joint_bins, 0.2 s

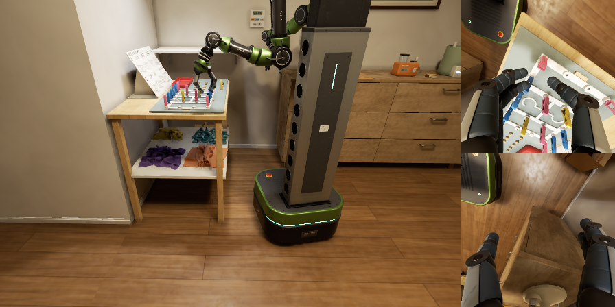R joints -23 55 21 -1 -116 4, 617 0 868, 2 -6 -100, 94 35 0, 126, tips 0 -75 146, 12 74 147, -12 74 147. L joints 85 -15 124 -11 -78 -160, 94 538 873, 3 -11 -99, -26 96 -12, 30, tips 0 24 145, 12 -25 146, -12 -22 146. Torso joints 657. Base. Camera -1177 629 1188, 87 -15 -48, -17 -99 0

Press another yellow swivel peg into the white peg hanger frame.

128 128 128 128 128 128 255 128 128 128 128 128 128 128 128 128 95 130 131 112 116 156 63 128 128 128 128 128 128 128 128 128 128 128 128 128
